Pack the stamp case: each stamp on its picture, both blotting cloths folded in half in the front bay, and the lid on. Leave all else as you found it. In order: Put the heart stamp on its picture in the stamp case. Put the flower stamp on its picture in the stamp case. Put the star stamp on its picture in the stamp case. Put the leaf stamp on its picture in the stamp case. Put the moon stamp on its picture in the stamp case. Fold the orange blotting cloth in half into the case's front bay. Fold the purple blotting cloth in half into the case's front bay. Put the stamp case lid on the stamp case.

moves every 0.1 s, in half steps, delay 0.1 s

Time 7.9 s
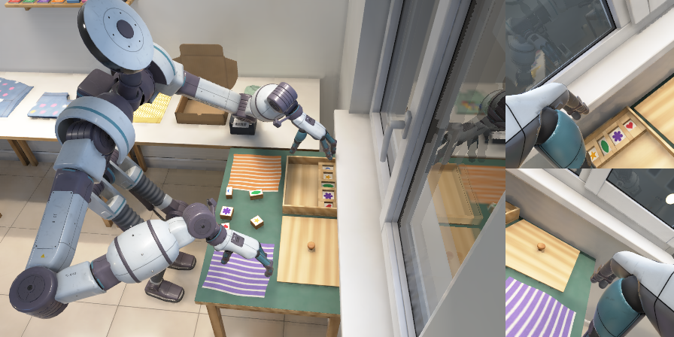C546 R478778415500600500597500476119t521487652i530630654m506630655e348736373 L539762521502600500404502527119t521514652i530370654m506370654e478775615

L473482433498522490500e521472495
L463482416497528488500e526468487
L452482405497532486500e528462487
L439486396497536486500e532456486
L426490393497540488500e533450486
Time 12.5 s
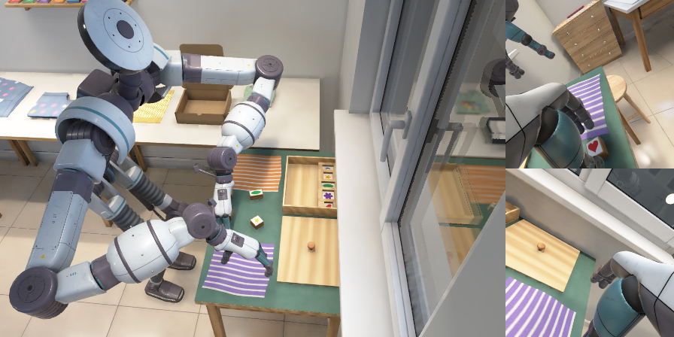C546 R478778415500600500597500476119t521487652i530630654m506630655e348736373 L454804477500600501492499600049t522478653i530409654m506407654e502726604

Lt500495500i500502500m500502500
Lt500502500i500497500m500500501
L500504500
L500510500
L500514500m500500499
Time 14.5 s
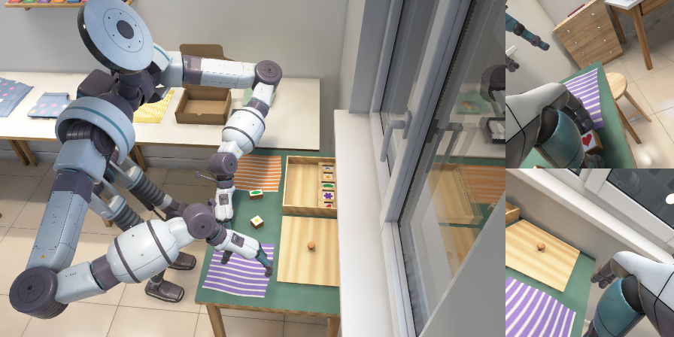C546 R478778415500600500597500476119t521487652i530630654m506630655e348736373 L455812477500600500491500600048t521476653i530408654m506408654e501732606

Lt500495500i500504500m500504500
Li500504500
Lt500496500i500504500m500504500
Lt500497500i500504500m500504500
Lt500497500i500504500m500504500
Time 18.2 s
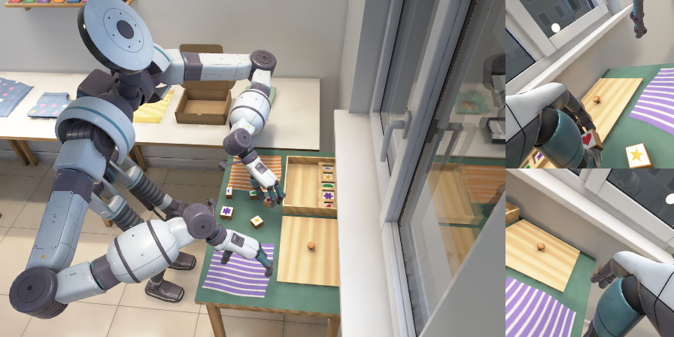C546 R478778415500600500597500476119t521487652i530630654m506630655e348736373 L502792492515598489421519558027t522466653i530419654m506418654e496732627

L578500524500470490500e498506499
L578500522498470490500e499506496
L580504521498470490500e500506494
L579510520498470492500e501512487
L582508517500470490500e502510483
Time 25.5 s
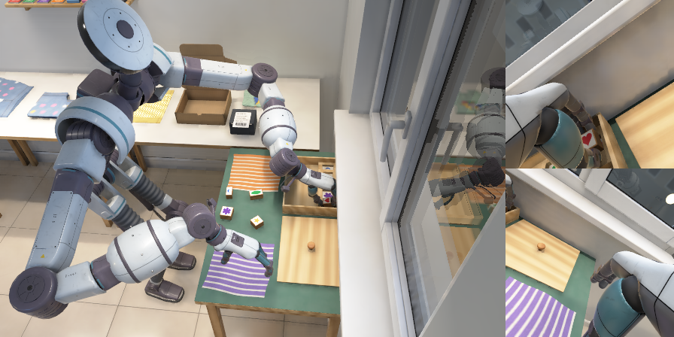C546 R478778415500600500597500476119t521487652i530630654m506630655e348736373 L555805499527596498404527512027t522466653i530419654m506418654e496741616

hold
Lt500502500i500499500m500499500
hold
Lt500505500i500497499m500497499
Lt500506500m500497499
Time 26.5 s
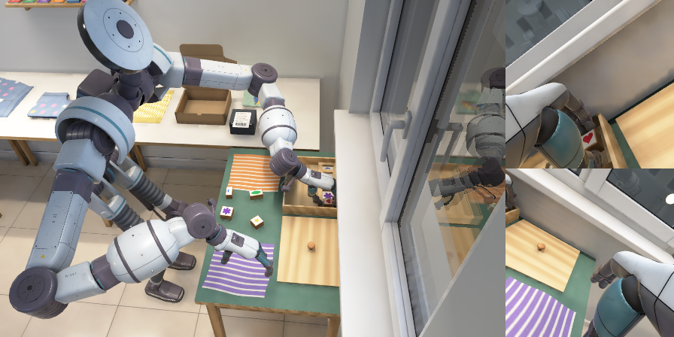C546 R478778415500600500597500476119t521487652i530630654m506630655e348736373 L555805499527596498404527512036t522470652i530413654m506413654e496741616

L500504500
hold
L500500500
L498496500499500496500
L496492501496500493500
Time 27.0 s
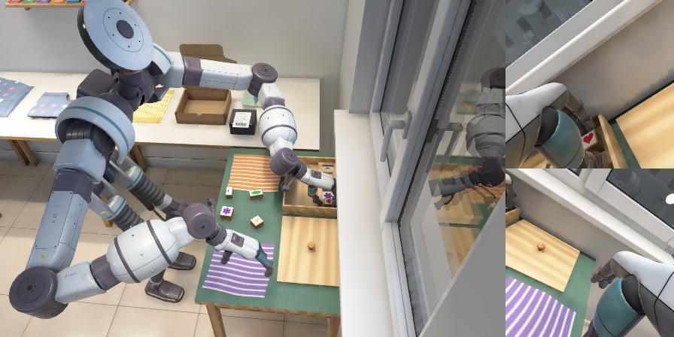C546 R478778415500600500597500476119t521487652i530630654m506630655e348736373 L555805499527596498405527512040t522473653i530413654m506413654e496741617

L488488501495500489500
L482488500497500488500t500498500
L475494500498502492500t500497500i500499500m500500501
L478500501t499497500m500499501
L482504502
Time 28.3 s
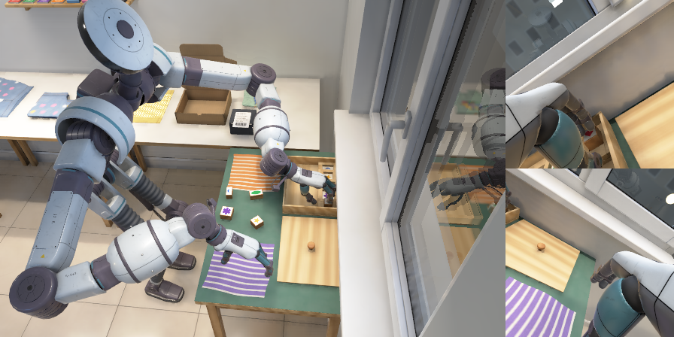C546 R478778415500600500597500476119t521487652i530630654m506630655e348736373 L549803499534594496407534512039t521472653i530413654m506412654e495744620

hold
L500504500
hold
Lm499500500
hold
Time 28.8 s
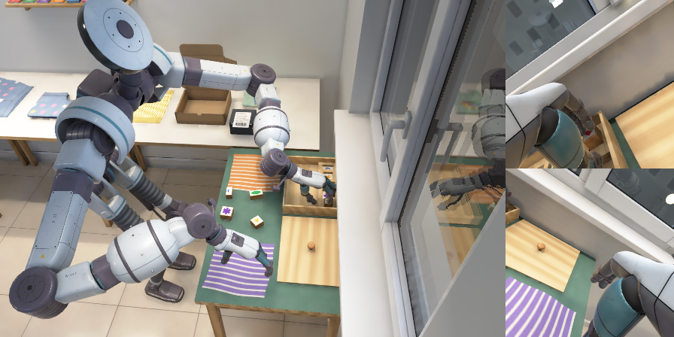C546 R478778415500600500597500476119t521487652i530630654m506630655e348736373 L549804500534594496407535512040t521472653i530412654m506412655e494744620

L502502500
Lm500501500
L502502501
hold
L502504501
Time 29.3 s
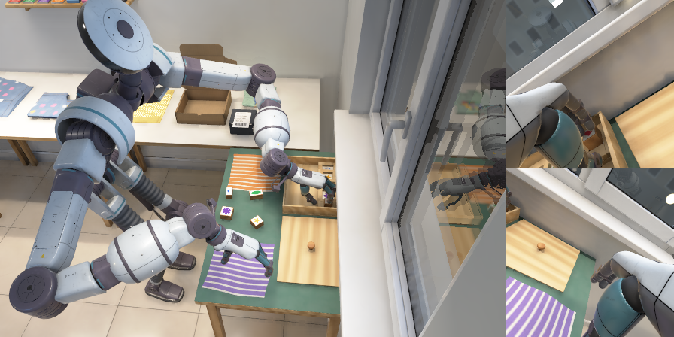C546 R478778415500600500597500476119t521487652i530630654m506630655e348736373 L550804500534594495407535512039t521472653i530412654m505412655e494744620

hold
L500502502
hold
hold
hold
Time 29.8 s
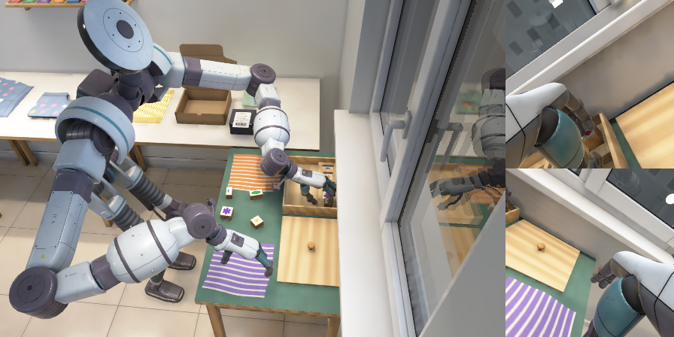C546 R478778415500600500597500476119t521487652i530630654m506630655e348736373 L550804500534594495407535512039t521472653i530412654m505413654e494744620

hold
L502502500
Li500500501
hold
hold
Li500501500
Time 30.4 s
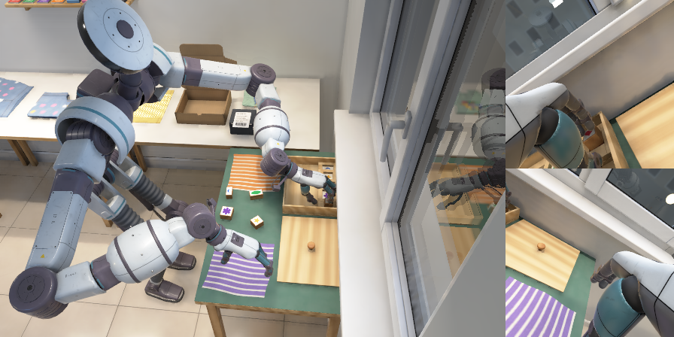C546 R478778415500600500597500476119t521487652i530630654m506630655e348736373 L550803500534594495407535512039t521472653i530412655m505413654e494744620

hold
L500504500i500501499
L500500500500500498500
L500498500500500494500
L502496500499500488500
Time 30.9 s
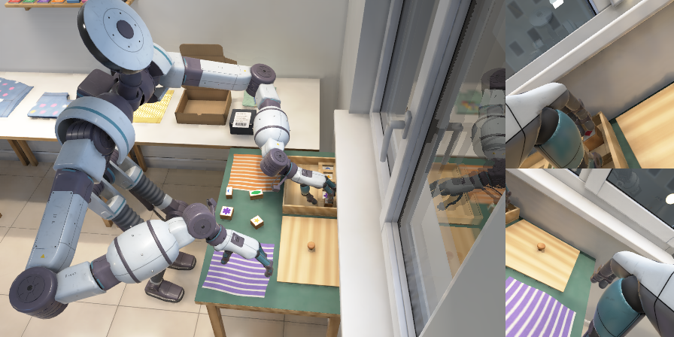C546 R478778415500600500597500476119t521487652i530630654m506630655e348736373 L550803500536593495408536512039t521472653i530413654m505413654e494744620

L507498496499500486500
L513502495499500486500
L518502491500500490500i500499500
L520502489500500492500
L518500489
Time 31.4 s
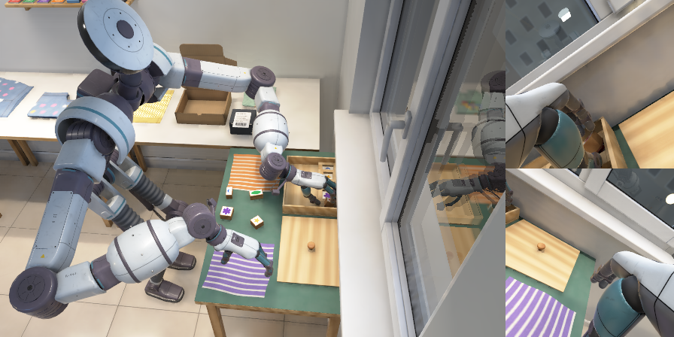C546 R478778415500600500597500476119t521487652i530630654m506630655e348736373 L554803498545589495412546512039t521472653i530412654m505413654e494746618

L511502493e504496491
L506500499
hold
hold
hold
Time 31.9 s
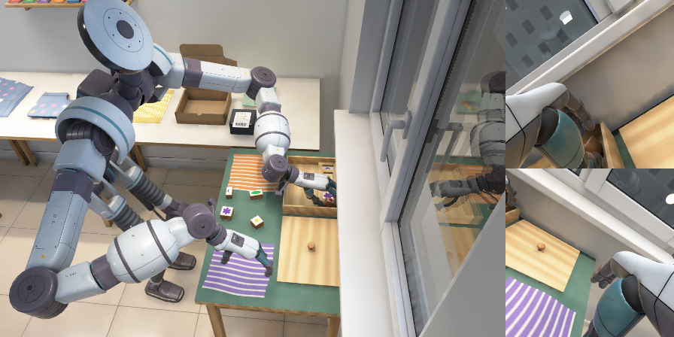C546 R478778415500600500597500476119t521487652i530630654m506630655e348736373 L555803497546589495412546512039t521472653i530412654m505413654e494746617

L498498499499500496500
L497496495499500494500
L496494493498500492500
L496490491498500492500
L498490490498500492500
L500490490498500492500
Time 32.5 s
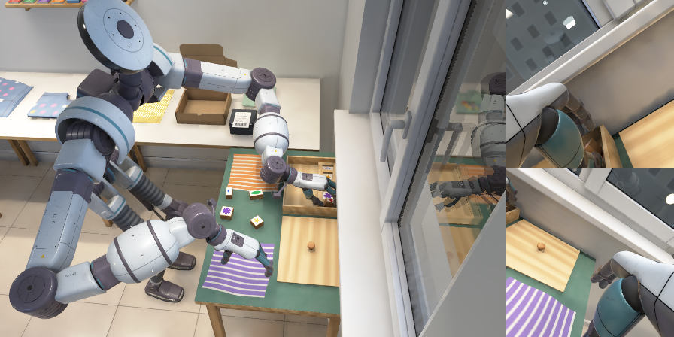C546 R478778415500600500597500476119t521487652i530630654m506630655e348736373 L555802496551586493415551511039t521472653i530412654m505413654e494747616

L504494491498500492500
L504496493
hold
hold
hold
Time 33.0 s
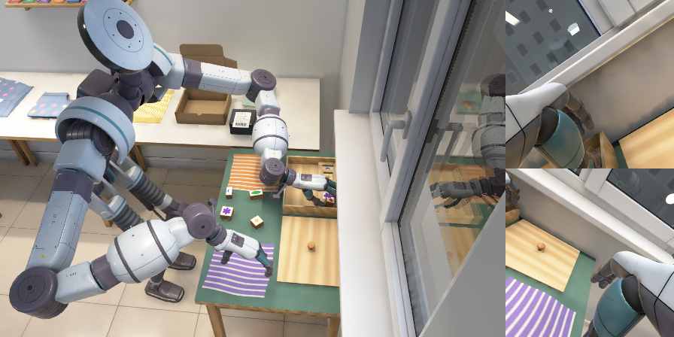C546 R478778415500600500597500476119t521487652i530630654m506630655e348736373 L555800494554584493417555510039t521472653i530412654m505413654e494748615

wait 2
L502502501
hold
L502502501
L502502500502500500500
L502502501
L502502501
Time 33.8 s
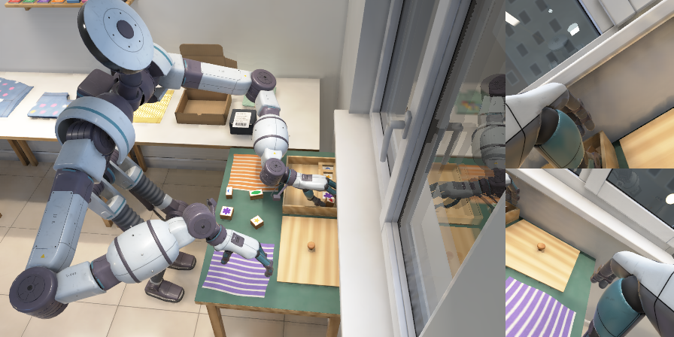C546 R478778415500600500597500476119t521487652i530630654m506630655e348736373 L556801494554584493417555511039t521472653i530412654m505413654e494748615

L503502503
hold
L500502502
L500502502
L502504501
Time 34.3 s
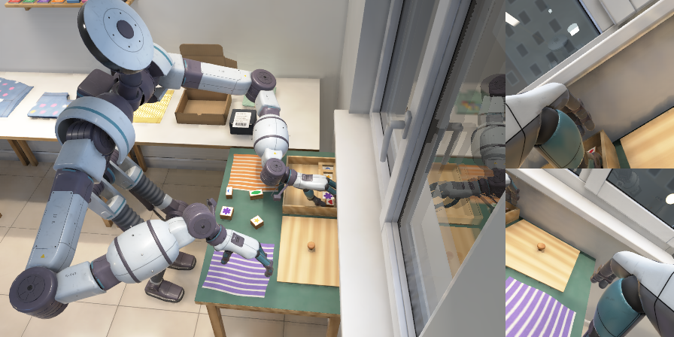C546 R478778415500600500597500476119t521487652i530630654m506630655e348736373 L556801495554584493417555511039t521472653i530412654m505413654e494748615

L504504501e503494497
hold
hold
hold
Lt500499500
hold
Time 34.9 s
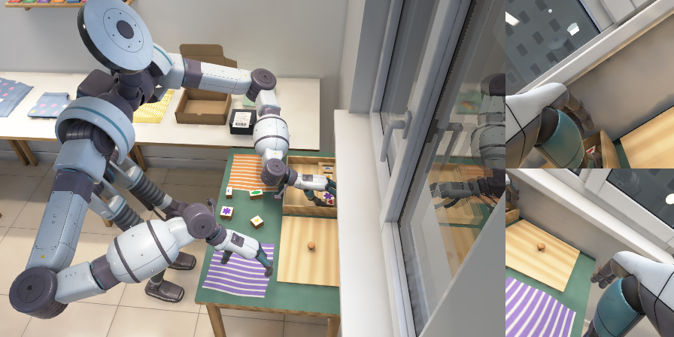C546 R478778415500600500597500476119t521487652i530630654m506630655e348736373 L557802495554584493417555511040t521473653i530412654m505413654e494747615

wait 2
Lt501498500
L500502500
L496500501
L490498500500500502500
L484494502501500504500
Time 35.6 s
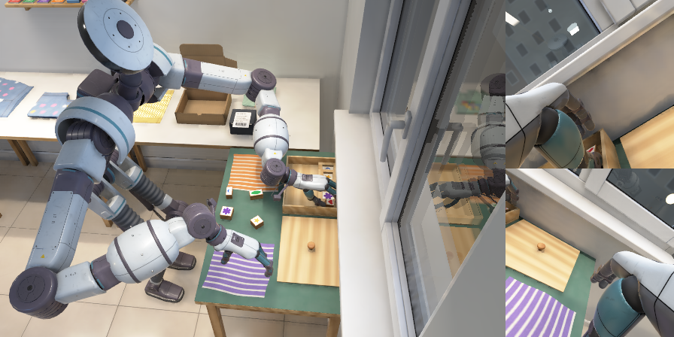C546 R478778415500600500597500476119t521487652i530630654m506630655e348736373 L556801495554584493417554511038t522471653i530412654m505413654e494747615

L478492503500500508500t500501500
L475488508500500510500
L474486513501500512500
L479486514503500512500
L483486513503500512500
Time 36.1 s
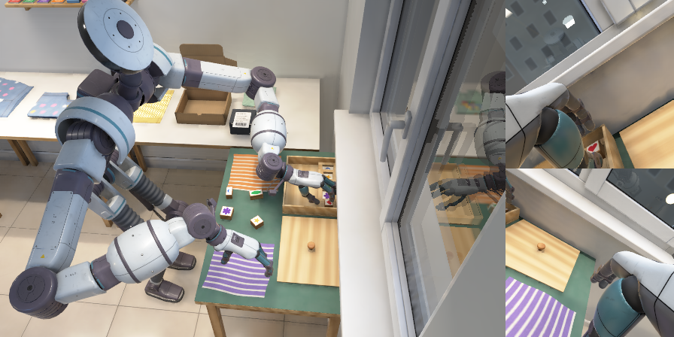C546 R478778415500600500597500476119t521487652i530630654m506630655e348736373 L550799498547588494412547511039t522472653i530412654m505413654e494746619

L488488509502500510500e502484510
L494492508e502486508
L497496505
L499500502499500502500
hold
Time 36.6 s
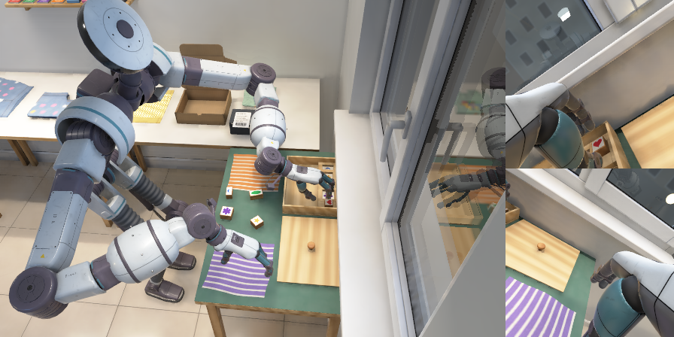C546 R478778415500600500597500476119t521487652i530630654m506630655e347736373 L548797499543590495410543512039t522472653i530412654m505413654e494743620

hold
L488494501500502502500t500502500i500498500m500497500
L472486503503508503500t500506500i500495500m500494500
L456476505502514508500t500509500i500491500m500491500e500480527
L444472508503518512500t500510500i500490500m500490500e500474533
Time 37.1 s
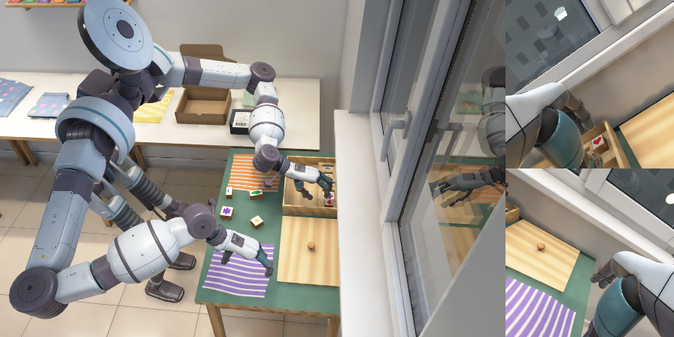C546 R478779415500600500597500476119t521487652i530630654m506630655e348736373 L543795500539592493410540517050t522477653i530407654m505407655e494742623

L432472507503522514500e498472535
L423476505504526516500e495472536
L426486502505530513500e495476536
L432492498505532511500e494478532
L437500497506532509500e493482529
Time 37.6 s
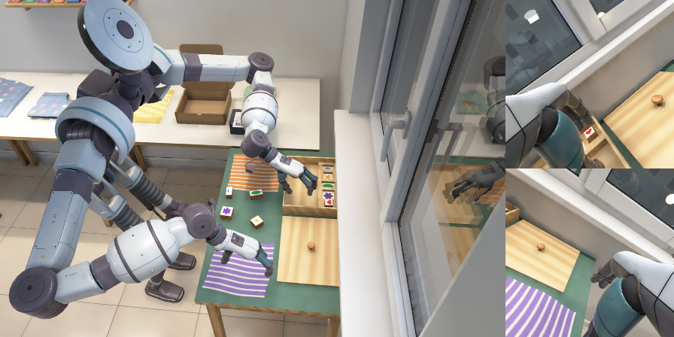C546 R478779415500600500597500476119t521487652i530630654m506630655e348736373 L524790500528595489413530539063t521484653i530400654m505400655e493736632

L441498494506534507500e494478526
L443500494506534507500e496480524
L445500493506534507500e497480519
L446500491506534507500e499478515
L448502490506534507500e501478512
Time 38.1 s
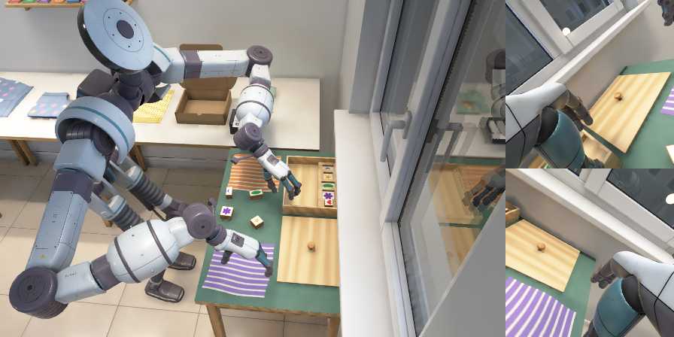C546 R478778415500600500597500476119t521487652i530630654m506630655e348736373 L509790499520597488427523564063t521484653i530400654m505400655e492730637

L452504491504534509500e501478512
L453502493504534509500e500474510
L453502493506534507500e501472506
L451500492506534507500e504472501
L451500492506534507500e506470499
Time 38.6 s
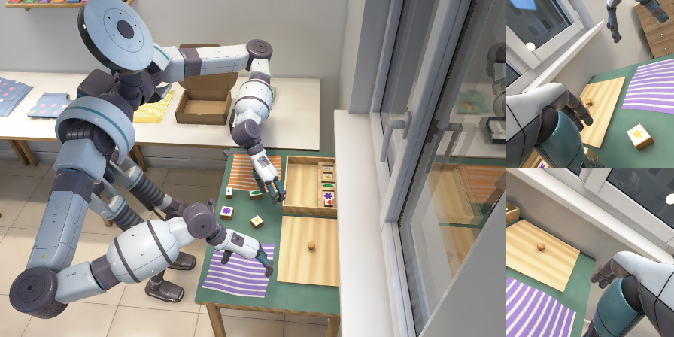C546 R478778415500600500597500476119t521487652i530630654m506630655e348736373 L496790497511599488448516584063t521484653i530400654m505400655e493724639

L451502492506534507500e507470496
L449500492506534507500e508468492
L445504493506534507500e511470487
L441504494506534507500e512470483
L436506493505532505500e513472478
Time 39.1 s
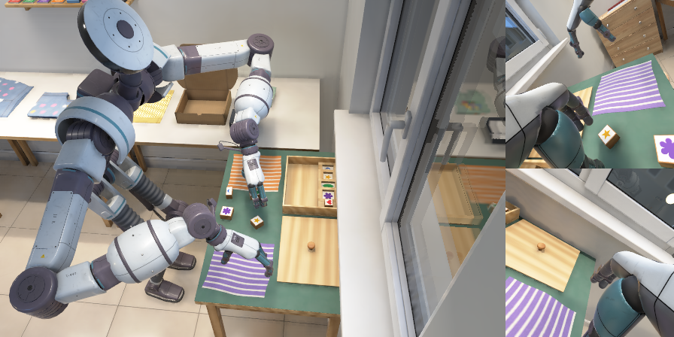C546 R478779415500600500597500476119t521487652i530630654m506630655e348736373 L482791495504600492474509596063t521484653i530400654m505400655e495717636

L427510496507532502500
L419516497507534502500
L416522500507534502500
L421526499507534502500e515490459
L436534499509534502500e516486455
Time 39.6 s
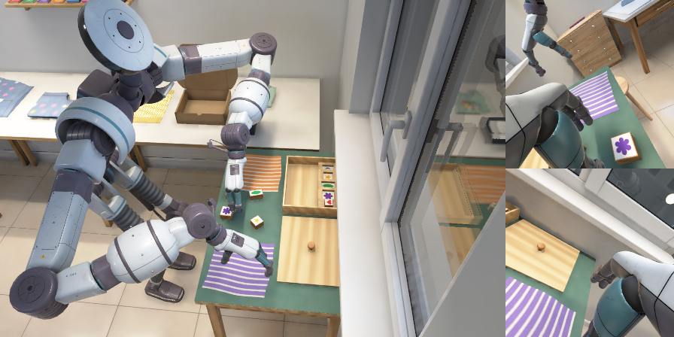C546 R478778415500600500597500476119t521487652i530630654m506630655e348736373 L462796495501600497503503600063t521484653i530400654m505400655e498714629

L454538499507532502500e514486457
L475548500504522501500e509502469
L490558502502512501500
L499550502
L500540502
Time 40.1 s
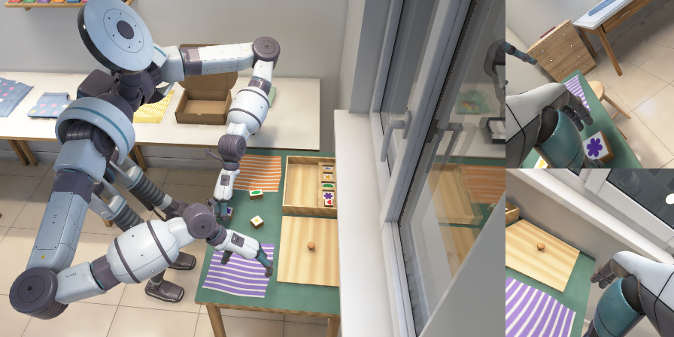C546 R478778415500600500597500476119t521487652i530630654m506630655e348736373 L455808495500600500520500598063t521484653i530400654m505400655e500716622

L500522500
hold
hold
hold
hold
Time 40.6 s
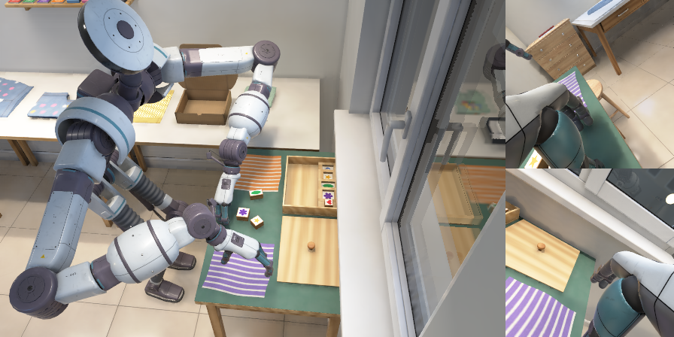C546 R478778415500600500597500476119t521487652i530630654m506630655e348736373 L455810495500600500520500598063t521484653i530400654m505400655e500718622

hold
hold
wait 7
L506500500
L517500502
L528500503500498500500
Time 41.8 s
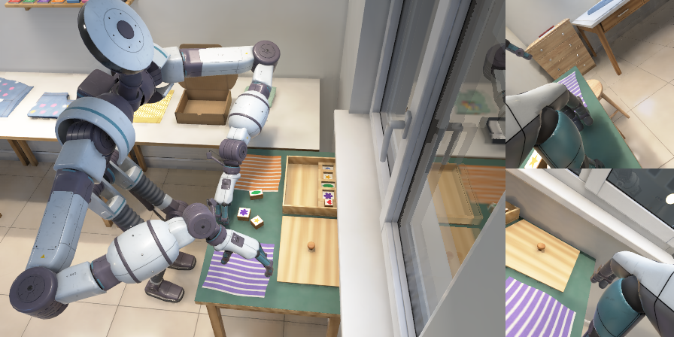C546 R478778415500600500597500476119t521487652i530630654m506630655e348736373 L456810495500600500520500598063t521484653i530400654m505400655e500718622

L537500501
L543500500500498500500
L549500496e502476500
L546500493e502476493
L541500490e503478489
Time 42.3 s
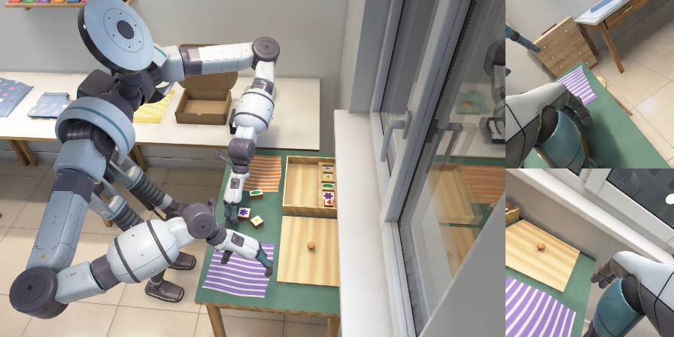C546 R478778415500600500597500476119t521487652i530630654m506630655e348736373 L466810495500600500519500598063t521484653i530400654m505400655e500713622

L531502490e504488491
L523502492e502494493
Le501498498
hold
hold
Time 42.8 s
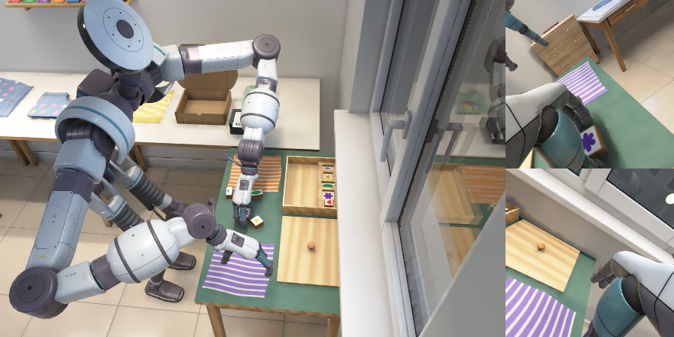C546 R478778415500600500597500476119t521487652i530630654m506630655e348736373 L472811493500600500519500598063t521484653i530400654m505400655e501711621

hold
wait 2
Lt500494500i500503500m500504500
Lt500493500i500505500m500505500
Li500505500m500505500
Lt500496500i500505500m500505500
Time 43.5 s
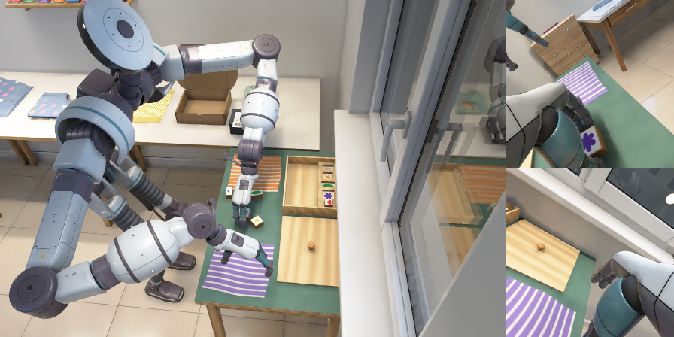C546 R478778415500600500597500476119t521487652i530630654m506630655e348736373 L472811494500600500519500598054t522478653i530404654m505404655e501711621

Lt500497500i500505500m500505500
Lt500497500i500505500m500505500
Lt500496500i500505500m500505500
Lt500496500i500504500m500505500
Lt499500500i499500500m500501500
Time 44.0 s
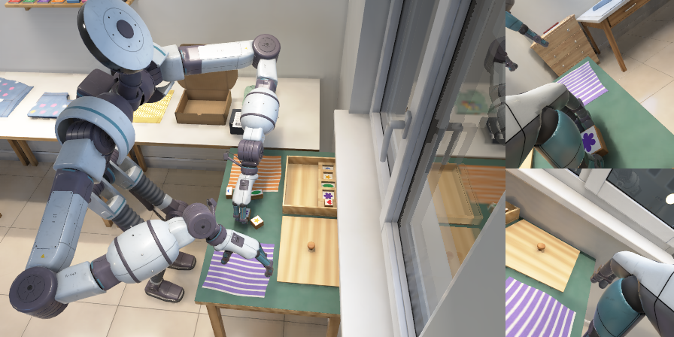C546 R478778415500600500597500476119t521487652i530630654m506630655e348736373 L472811494500600500519500598044t522475653i530410655m505411655e501711621

Lt500496499i500502499m500501499
Lt500491498i500505499m501502499
Lt501488498i500507499m501504499
hold
Lt501489498i500507499m500505499
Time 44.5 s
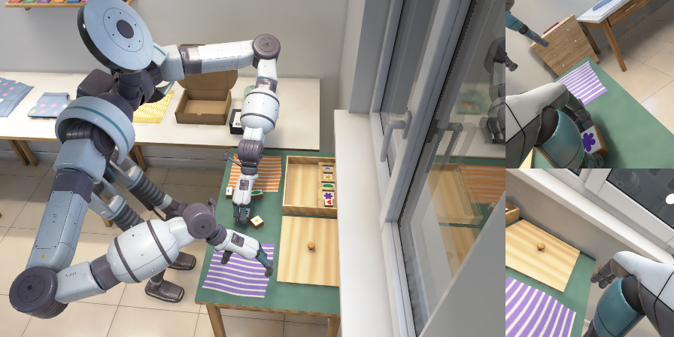C546 R478778415500600500597500476119t521487652i530630654m506630655e348736373 L472811494500600500519500598042t522473653i530411654m506411655e501711621

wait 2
L502484501i500507499
L502468501
L504450501500498498500
L502444501500496498500e499462513
L507450504498486499500e493476522
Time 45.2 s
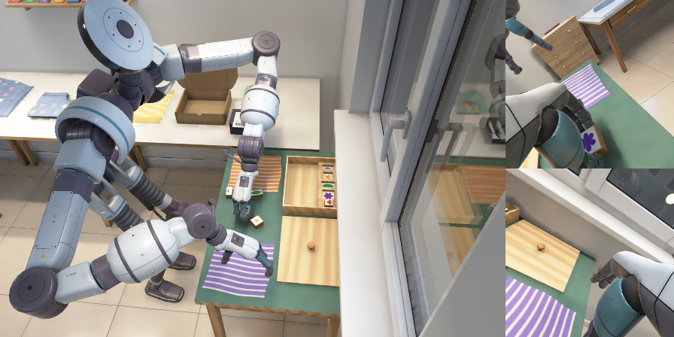C546 R478778415500600500597500476119t521487652i530630654m506630655e348736373 L473804494501600500518500598041t522473653i530411655m506411655e500706623

L514464505496474499500e490504533
L518474508494466500500e486524543
L521484511494466500500e486536543
L530480511493466498500e484532543
L532484513493466498500e483536539
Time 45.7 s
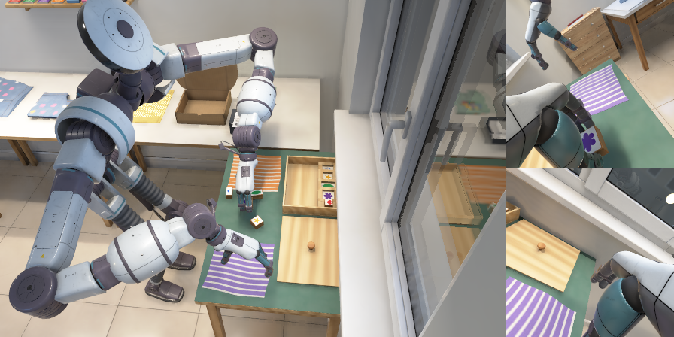C546 R478778415500600500597500476119t521487652i530630654m506630655e347736373 L477795495502600496494504600041t522473653i530411655m506411655e497710632

L536484512493466496500e484532535
L540488513493466496500e485532531
L545490514493466496500e486530528
L547488513493466498500
L547490513493468498500
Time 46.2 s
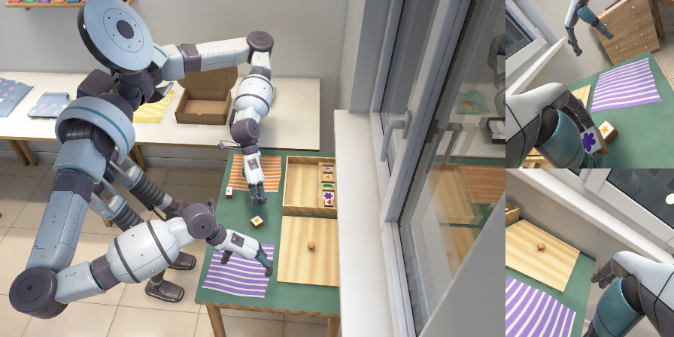C546 R478778415500600500597500476119t521487652i530630654m506630655e348736373 L488792498506599491464511593041t522473653i530411655m506411655e493718640

L551492514493468496500
L553496514495466495500
L552496512495466497500
L552498512493466498500e495518503
L550498512493466496500
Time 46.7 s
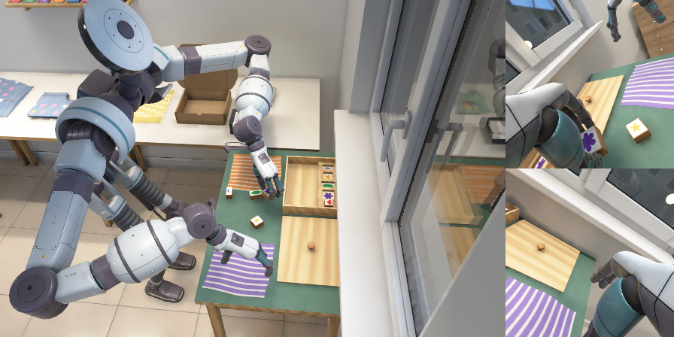C546 R478778415500600500597500476119t521487652i530630654m506630655e348736373 L501790502511599488439516578041t522473653i530411655m506411655e491724643

L551500514495466495500
L554502518496466493500
L559504522498466492500
L564506525498466490500e499514494
L566504527498466490500
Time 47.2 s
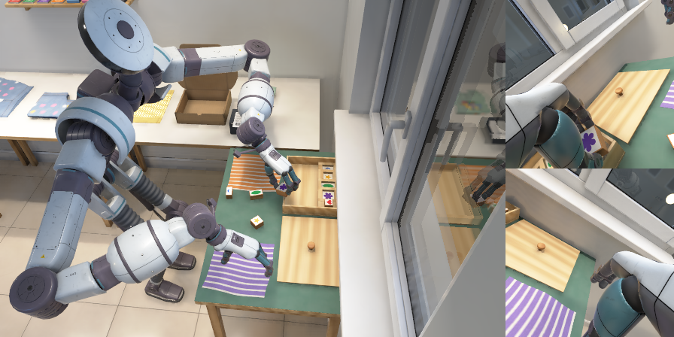C546 R478778415500600500597500476119t521487652i530630654m506630655e348736373 L516790506519597488420522555041t522473653i530412655m506411655e490729643

L568504526498466490500
L568506524498468492500
L569504522498468492500e506512482
L570504516498466492500e510512473
L570506509498468490500e512514466
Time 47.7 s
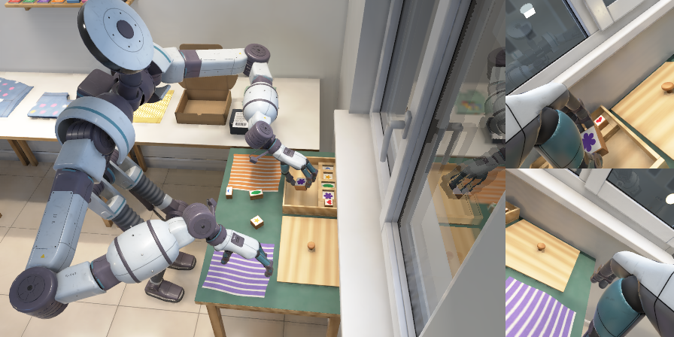C546 R478778415500600500597500476119t521487652i530630654m506630655e348736373 L534791513528596492409529529041t522473653i530412655m506411655e491733640

L573516503498474492500e512518464
L572528499499480494500e510518465
L565540496e507518469
L554548493e504518476
L540546494
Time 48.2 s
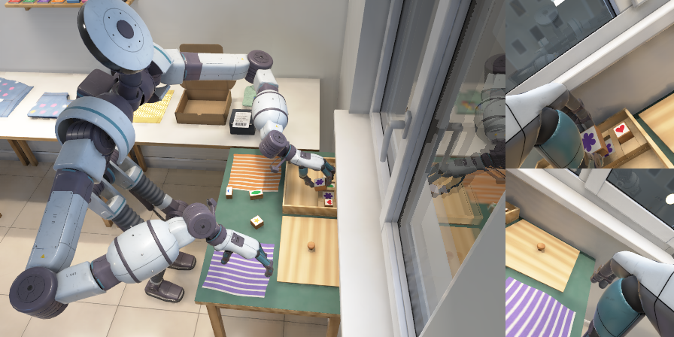C546 R478778415500600500597500476119t521487652i530630654m506630655e348736373 L552797513533594496406533512041t522473653i530412655m506411655e493737632

L527532493
L513516495
L504506499
hold
hold
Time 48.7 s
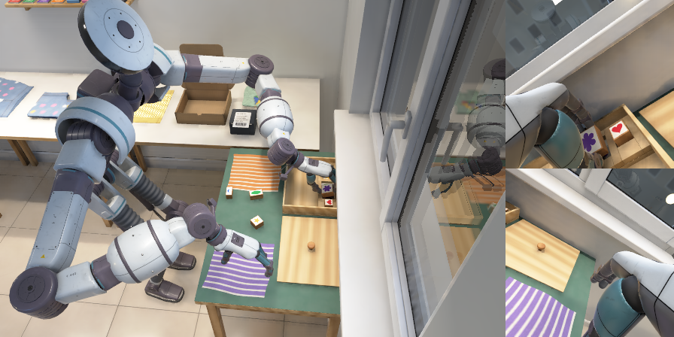C546 R478778415500600500597500476119t521487652i530630654m506630655e348736373 L557803513534594496407534512041t522473653i530412655m506411655e493739631

hold
hold
L500502500
L500504498
L498506499
L498506500
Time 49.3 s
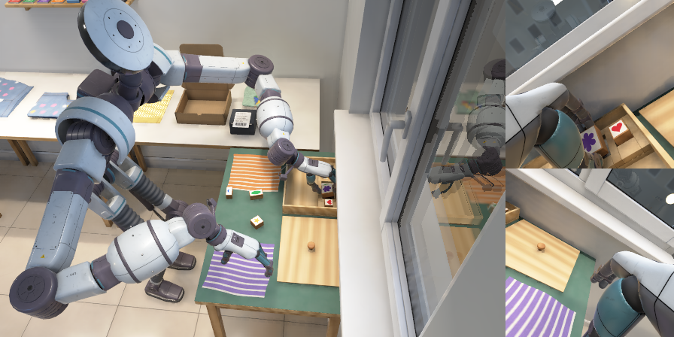C546 R478778415500600500597500476119t521487652i530630654m506630655e348736373 L556803512534594496407534512041t522473653i530412655m506411655e492740631

hold
L500504500
hold
hold
L500500500
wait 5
Lt501492499i500505499m500504499
Lt500498500i500502500m500501500
L500498500t500501500i500499500m500499500
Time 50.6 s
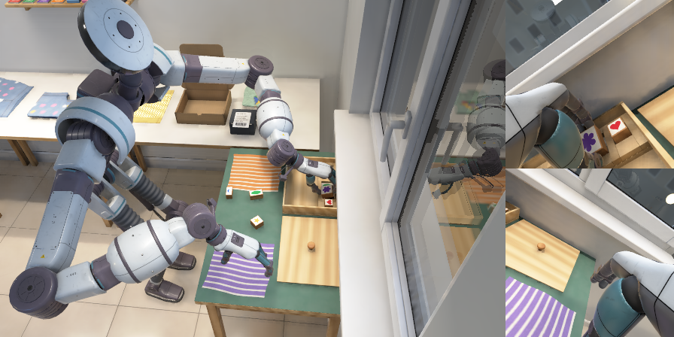C546 R478778415500600500597500476119t521487652i530630654m506630655e348736373 L556804512534594496407534512042t522473653i530411655m506411655e492740631

hold
Lt500501500i500499500m500499500
Li500499500m500499500
Lt500503500i500496500m500497500
Lt500505500i500495500m500495500
